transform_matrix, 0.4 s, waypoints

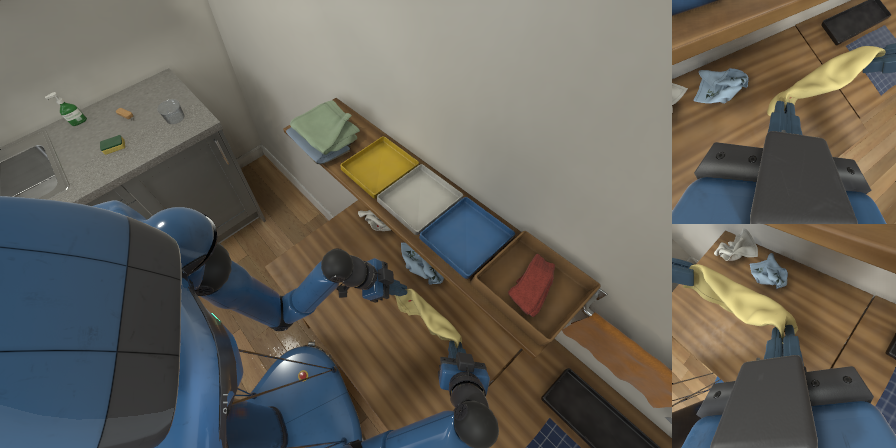R 532 -111 266, 41 62 -68, 83 -55 0, 6. L 484 73 283, 63 -31 -71, -44 -90 0, 2. Base. Camera 260 -185 1138, 15 52 -84, 91 -41 -9
right matrix: 0.375 0.833 0.406 0.532 0.561 -0.553 0.616 -0.111 0.738 -0.003 -0.675 0.266; gripper: 0.006
left matrix: 0.640 -0.436 0.633 0.484 -0.310 -0.900 -0.306 0.073 0.703 -0.001 -0.711 0.283; gripper: 0.002
base: 0.000 0.000 0.000

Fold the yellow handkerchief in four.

right matrix: 0.380 0.838 0.392 0.530 0.575 -0.546 0.610 -0.112 0.724 -0.007 -0.689 0.277; gripper: 0.003
left matrix: 0.631 -0.458 0.626 0.482 -0.326 -0.889 -0.322 0.074 0.704 -0.001 -0.711 0.282; gripper: 0.001
